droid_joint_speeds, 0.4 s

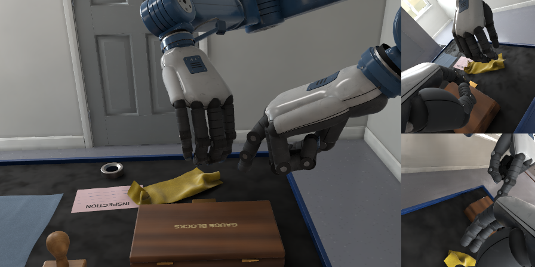R joints 70 16 -71 82 99 -77 -54, 674 116 72, 0 1 -100, -41 91 1, 36, tips 21 38 176, 30 95 178, 6 95 178, -18 96 173, -39 99 155. L joints 8 54 1 138 58 -85 16, 553 325 117, 4 -2 -100, -91 42 -4, 0, tips 47 -111 134, 41 -156 172, 8 -57 90, -14 -54 83, -31 -53 77. Torso joints 467. Camera 702 853 453, -1 -90 -43, -100 3 -2

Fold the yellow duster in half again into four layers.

[0.07, -0.31, -0.01, -0.59, 0.06, -0.17, -0.29, 0.86, 0.000, 0.019, 0.000, 0.000, -0.020, 0.000, 0.000, -0.021, 0.000, 0.000, -0.021, -0.001, 0.000, -0.019, 0.000, 0.32, -0.28, -0.57, 0.20, -0.59, -0.32, 0.56, 1.00, 0.000, 0.000, 0.000, 0.000, 0.000, 0.000, 0.000, 0.000, 0.000, 0.000, 0.000, 0.000, 0.000, 0.000, 0.000, 0.000]
